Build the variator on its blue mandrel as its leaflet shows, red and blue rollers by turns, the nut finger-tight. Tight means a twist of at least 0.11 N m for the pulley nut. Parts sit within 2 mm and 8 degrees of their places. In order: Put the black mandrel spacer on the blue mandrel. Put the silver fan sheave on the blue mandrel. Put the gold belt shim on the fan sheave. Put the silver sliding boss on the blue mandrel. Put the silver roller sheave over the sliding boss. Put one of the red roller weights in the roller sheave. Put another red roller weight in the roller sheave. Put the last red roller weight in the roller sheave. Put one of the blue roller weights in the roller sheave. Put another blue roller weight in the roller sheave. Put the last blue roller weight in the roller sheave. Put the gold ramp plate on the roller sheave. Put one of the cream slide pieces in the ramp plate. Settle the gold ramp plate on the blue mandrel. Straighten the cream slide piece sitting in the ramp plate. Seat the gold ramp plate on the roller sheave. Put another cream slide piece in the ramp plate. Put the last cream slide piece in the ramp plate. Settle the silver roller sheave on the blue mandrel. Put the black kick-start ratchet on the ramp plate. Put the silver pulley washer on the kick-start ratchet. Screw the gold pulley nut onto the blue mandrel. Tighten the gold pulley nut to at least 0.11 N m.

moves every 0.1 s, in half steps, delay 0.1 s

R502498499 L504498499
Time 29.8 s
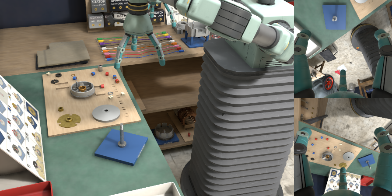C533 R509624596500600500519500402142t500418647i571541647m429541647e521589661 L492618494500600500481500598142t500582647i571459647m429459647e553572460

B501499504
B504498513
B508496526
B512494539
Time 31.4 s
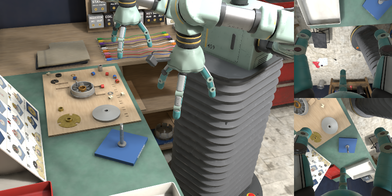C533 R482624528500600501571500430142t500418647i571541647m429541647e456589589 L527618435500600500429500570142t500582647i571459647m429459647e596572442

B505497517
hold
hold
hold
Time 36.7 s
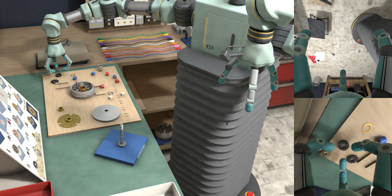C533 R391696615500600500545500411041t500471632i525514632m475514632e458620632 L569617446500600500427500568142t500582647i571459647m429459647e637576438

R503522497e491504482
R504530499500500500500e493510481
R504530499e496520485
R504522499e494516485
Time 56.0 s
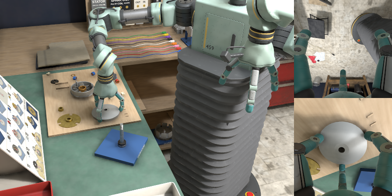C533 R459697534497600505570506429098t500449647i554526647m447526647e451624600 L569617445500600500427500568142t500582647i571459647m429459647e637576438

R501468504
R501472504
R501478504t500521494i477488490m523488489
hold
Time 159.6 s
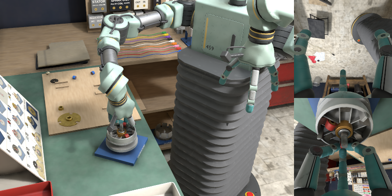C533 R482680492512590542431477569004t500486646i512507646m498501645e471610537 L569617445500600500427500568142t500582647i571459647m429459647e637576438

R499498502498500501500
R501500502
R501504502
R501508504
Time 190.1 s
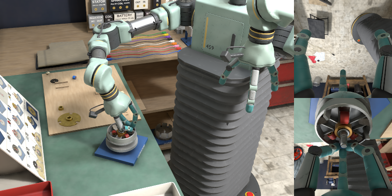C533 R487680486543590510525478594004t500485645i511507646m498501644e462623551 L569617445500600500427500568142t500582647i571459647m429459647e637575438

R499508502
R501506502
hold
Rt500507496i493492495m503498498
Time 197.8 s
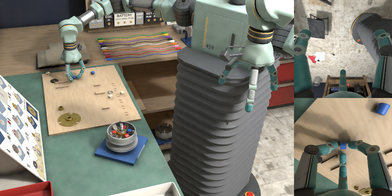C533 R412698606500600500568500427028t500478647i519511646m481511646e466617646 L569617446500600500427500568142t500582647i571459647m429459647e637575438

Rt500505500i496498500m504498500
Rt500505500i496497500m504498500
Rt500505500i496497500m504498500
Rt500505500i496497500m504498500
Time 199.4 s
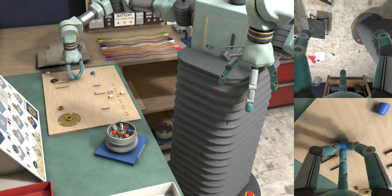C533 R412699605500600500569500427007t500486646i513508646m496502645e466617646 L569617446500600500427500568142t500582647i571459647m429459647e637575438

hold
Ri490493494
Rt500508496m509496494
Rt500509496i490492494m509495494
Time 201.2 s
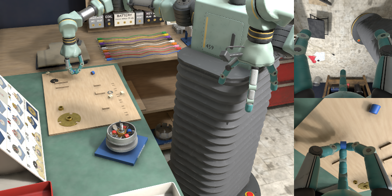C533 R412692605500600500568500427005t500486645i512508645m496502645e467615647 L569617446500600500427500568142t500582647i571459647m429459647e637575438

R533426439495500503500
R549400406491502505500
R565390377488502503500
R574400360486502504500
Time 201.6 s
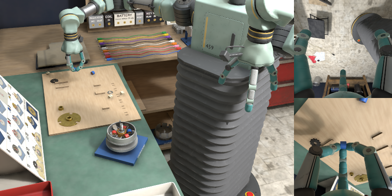C533 R417680594498600496568499427005t500486645i512508645m496502645e466614647 L569617446500600500427500568142t500582647i571459647m429459647e637575438

R578430351486502504500i487489491m510495494
R580462348485502506500e463504439 Le496500501
R580484348485502504500
R580494348485500504500
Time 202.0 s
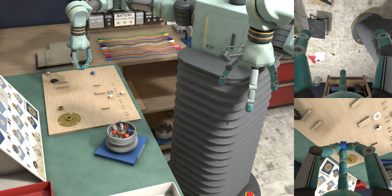C533 R430669569495599489567495426005t500486645i512508645m496502645e461614639 L569617446500600500427500568142t500582647i571459647m429459647e637575439

R581496348485500504500
R581498348485502504500
R581498348483502505500
R579496346483502505500e467518376
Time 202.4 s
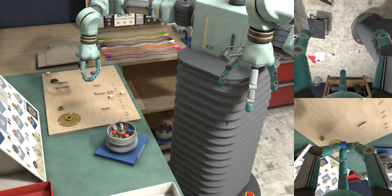C533 R443669543492598481567491426005t500486645i512508645m496502645e454617622 L569617446500600500427500568142t500582647i571459647m429459647e637575439

R580496348483502505500t500512494m509495495
R580496348485502506500
R580496348483502507500
R580498348485502506500
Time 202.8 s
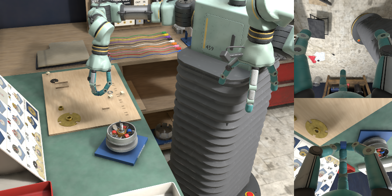C533 R456669517489595472566486427005t500486645i512508645m497502645e450620599 L569617446500600500427500568142t500582647i571459647m429459647e637576439

R580498348485500504500
R578498351485500504500
R574498364485500504500
R564500384486502504500
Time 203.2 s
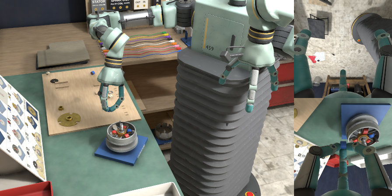C533 R469669491486592464566482428005t500486645i512508645m497502645e453624574 L569617445500600500427500568142t500582647i571459647m429459647e637576439

R544506418490502503500
R526512452492500502500
R511512480
hold
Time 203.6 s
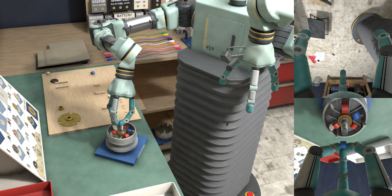C533 R476670477485590460566479428005t500486645i512508645m497502645e456626564 L569617445500600500427500568142t500582647i571459647m429459647e637576439

hold
R501498502i487488491m508496495
hold
hold
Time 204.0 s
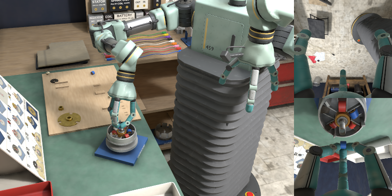C533 R476671476485590459567479429005t500486645i512508645m497502645e456627564 L569617445500600500427500568142t500582647i571459647m429459647e637576439

hold
hold
R499498504
R498498507
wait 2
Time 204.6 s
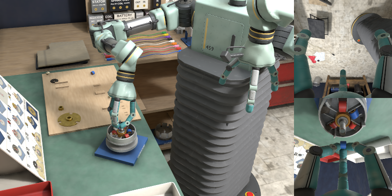C533 R476671476485590459567479429005t500486645i512508645m497502645e456627564 L569617445500600500427500568142t500582647i571459647m429459647e637576439

hold
Rm507496495
hold
R501500502500502500500
R501506504501502502500
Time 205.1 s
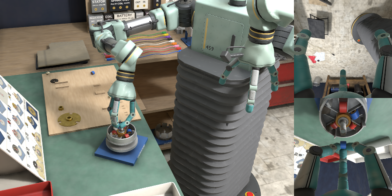C533 R476671477485590459566479428005t500486645i512508645m497502645e456627565 L569617445500600500427500568142t500582647i571459647m429459647e637576439

R501520504
R501536504501502502500
R501542504
R501538502
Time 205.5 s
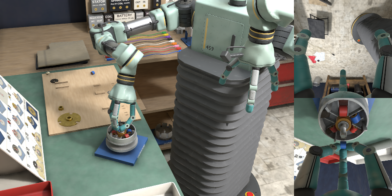C533 R476677477483590460566480428005t500486645i512508645m497502645e457630565 L569617445500600500427500568142t500582647i571459647m429459647e637576439

R501524502e503508497
Re501500498
hold
hold
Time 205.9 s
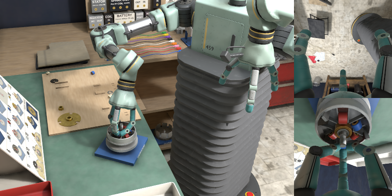C533 R476680477483590459566480427005t500486645i512508645m497502645e457631565 L569617445500600500427500568142t500582647i571459647m429459647e637575439

hold
R501502504
R501506504
R501508504t500513493i486488490m507495496
R501508502
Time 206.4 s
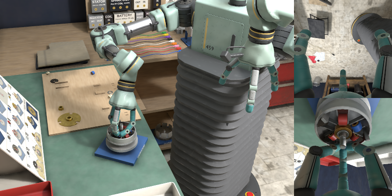C533 R476681477483590459566480427005t500486645i512508645m497502645e457632565 L569617445500600500427500568142t500582647i571459647m429459647e637575439

hold
R501502502t500510495i490490493m505497497
Rt500503499i496497498m502499499
Rt500499500i501500500m499500500
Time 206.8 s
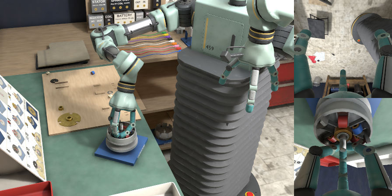C533 R476682477483590459566480427006t500486646i512508645m496502645e457632565 L569617445500600500427500568142t500582647i571459647m429459647e637575439

Rt500498500i502501500m498501500
Rt500497500i503501500m497502500
hold
Ri502501500
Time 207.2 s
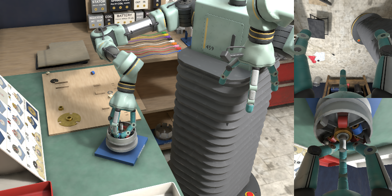C533 R476682477483590459566480427012t500483646i515509645m494504645e457632565 L569617445500600500427500568142t500582647i571459647m429459647e637575439

Rt500500499
Rt500502499
hold
Ri502501500
R501494502
R501492502502500499500
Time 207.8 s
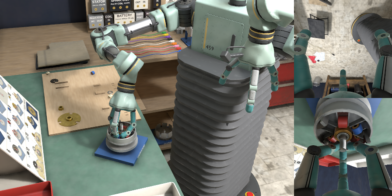C533 R476682477483590459566480427012t500484645i515510645m493504645e457632565 L569617445500600500427500568142t500582647i571459647m429459647e637575439

R501482502503500497500
R500474500509500495500t500496501i503501501m492505500
R497466497522500490500t500494501m489506501
R495460491538500486500m489506501
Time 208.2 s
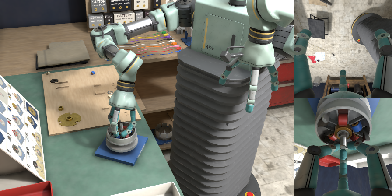C533 R476679477485591462565481427017t500483645i518511646m490506645e457629563 L569617445500600500427500568142t500582647i571459647m429459647e637575439

R494460487551500480500t500496501
R496462485556500477500
R497470488546500479500
R500478494531500485500
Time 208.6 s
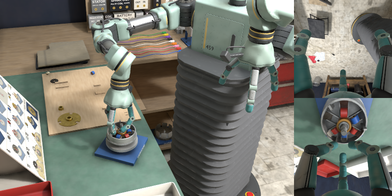C533 R475674475496599490564495423028t500478646i519511646m481511646e463617548 L569617445500600500427500568142t500582647i571459647m429459647e637575439

R500488500517500493500
hold
Rm499500500
hold
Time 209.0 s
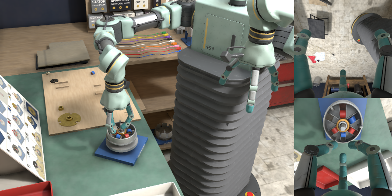C533 R475672475500600500564500423028t500478647i519511646m481511646e465615545 L569617445500600500427500568142t500582647i571459647m429459647e637575439

R501498502
hold
R498496509500498500500
R495492520500494500500
R488490547500488500500
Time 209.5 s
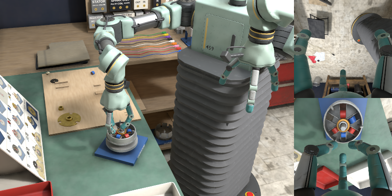C533 R475672475500600501564500423029t500478647i519511646m480511646e464614545 L569617445500600500427500568142t500582647i571459647m429459647e637575439

R479492582500478500500
R469494618500470500500
R462496643499462498500
R457496656499458498500
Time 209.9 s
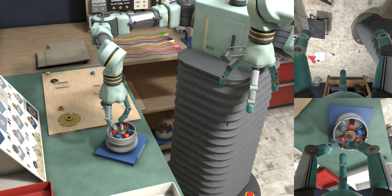C533 R471671489500600500574501432029t500478647i519511646m480511646e456613561 L569617445500600500427500568142t500582647i571459647m429459647e637575439

R457498663499456498500
R457498665500456500500
R457498665500456500500
R457498663502456499500
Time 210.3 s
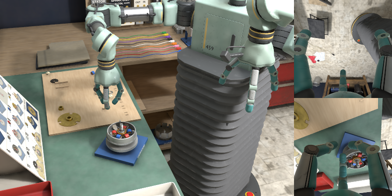C533 R463671516500600499588500453029t500478647i519511646m480511646e450612589 L569617446500600500427500568142t500582647i571459647m429459647e637576439

R457498663502456499500
R458498662502456499500
R458498662500456500500
R458498662500456500500
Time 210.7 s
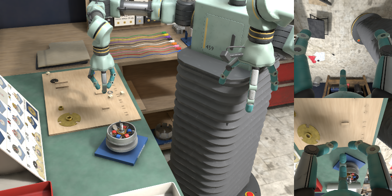C533 R456671543500600499597500478029t500478647i519511646m480511646e453611617 L569617446500600500427500568142t500582647i571459647m429459647e637576439

R458498662502456501500
R457500663502456501500
R458508662502456501500
R458522662500456500500
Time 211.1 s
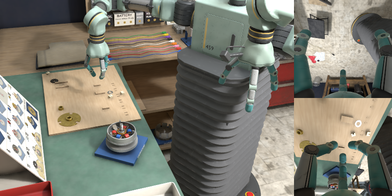C533 R448671570500600500600500503029t500478647i519511646m480511646e463611643 L569617446500600500427500568142t500582647i571459647m429459647e637576439

R458538660500456500500
R458556660500454500500
R458574660502456501500
R461578647502458501500e563508558
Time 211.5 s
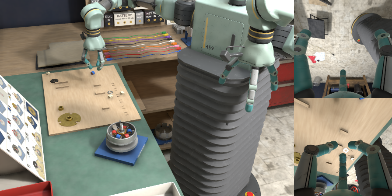C533 R441679597501600499596500528029t500478647i519511646m480511646e477613660 L569617446500600500427500568142t500582647i571459647m429459647e637576439

R468574627501466502500e548506541
R477558591501474502500e530506525
R488538555501484502500e516504512
R495520526
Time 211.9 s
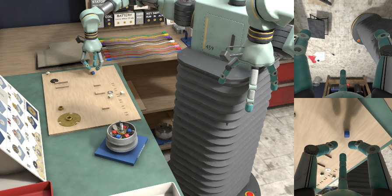C533 R435691618501600499589500546029t500478647i519511646m480511646e484614666 L569617446500600500427500568142t500582647i571459647m429459647e637575439

hold
hold
hold
hold
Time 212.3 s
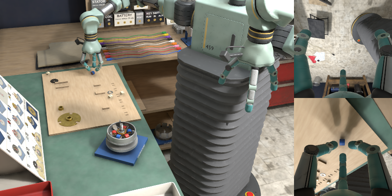C533 R434693620500600500588500548029t500478647i519511646m480511646e484614666 L569617446500600500427500568142t500582647i571459647m429459647e637576439

hold
R506498498
hold
R506496498
R504496499
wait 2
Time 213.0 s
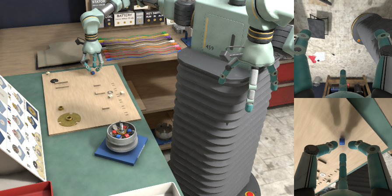C533 R435693619500600500588500548029t500478647i519511646m480511646e484614666 L569617446500600500427500568142t500582647i571459647m429459647e637576439

R501502498
R503506497500502500500
R503518497
R503524497
R502524499
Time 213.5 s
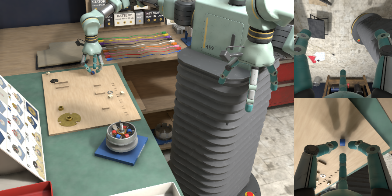C533 R435696619500600500588500547029t500478647i519511646m480511646e483615665 L569617446500600500427500568142t500582647i571459647m429459647e637576439

R502518499
hold
hold
hold
